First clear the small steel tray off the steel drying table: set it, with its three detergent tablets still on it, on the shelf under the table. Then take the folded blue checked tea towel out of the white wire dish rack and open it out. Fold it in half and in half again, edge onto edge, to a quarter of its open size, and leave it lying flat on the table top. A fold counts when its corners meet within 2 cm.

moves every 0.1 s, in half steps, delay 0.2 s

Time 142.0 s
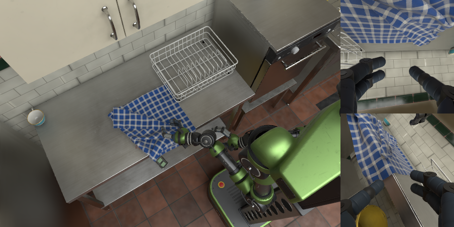C566 R550862375408507538517419556040t500471645i512528646m488528646e689827368 L488832377440547565423488438037t500527646i512474647m488474646e594824288

R469482494453512504500 L440486472526474472500
R468484493455512505500 L442490467524474473500
R468484493455512505500 L440492461527472476500
R465486492456512507500 L435494457527472476500
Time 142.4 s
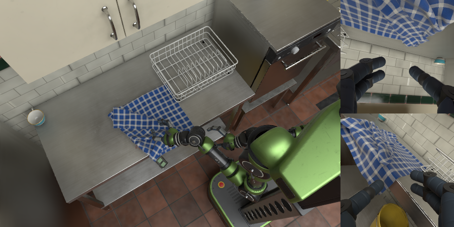C566 R545859374411517542523438575040t500471645i512528646m488528646e685827368 L476829374439548563433511426037t500527646i512474647m488474646e587827300

R465488492456514507500 L433496454529470478500
R462488492456514507500 L433496454530470479500
R462488492459514507500 L433494454530470482500
R462486492459512507500 L434494453530468482500
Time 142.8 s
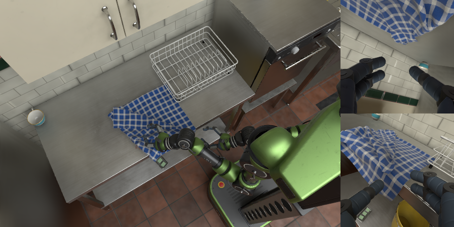C566 R538857373413525543532460586040t500471645i512528646m488528646e679828367 L465828367435546560449532420037t500527646i512474647m488474646e581828306

R465488492462514507500 L434494453527468485500
R465486492462514507500 L434494453526468486500
R472488494465514507500 L436494454524470488500
R479492495469512505500 L437494455524470488500
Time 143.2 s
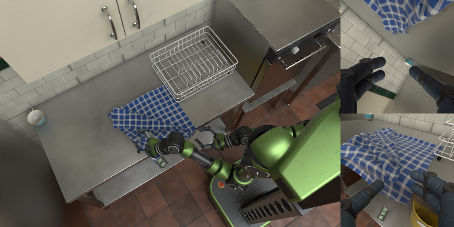C566 R532856372416532543540483590040t500471645i512528646m488528646e673829367 L453828359429543556468550420037t500527646i512474647m488474646e573829311

R489494497479508504500 L448494464524472488500
R497496497 L462494473523476489500
L482496484516484493500
L493496493
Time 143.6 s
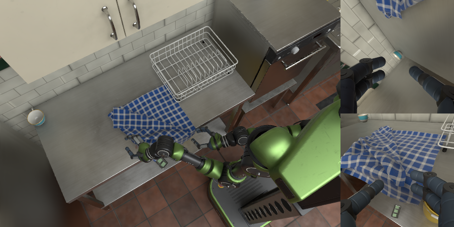C566 R528855372418537543546499589040t500471645i512528646m488528646e668829367 L442827352423541549486564424037t500527646i512474647m488474646e564828314

L501498499503498497500
hold
hold
hold
